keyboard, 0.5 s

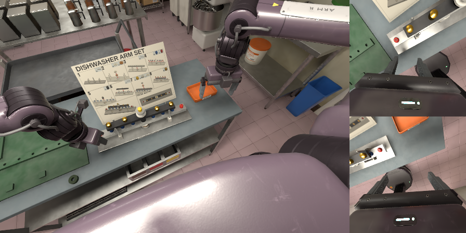R 165 454 393, 0 100 -1, 99 0 14, 110. L -298 534 228, -1 98 21, 98 5 -20, 52. Base. Camera 1477, 0 85 53, 100 0 0

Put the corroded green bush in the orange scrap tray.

R> a1 L> a78 f35 s75 i6 q19 l1
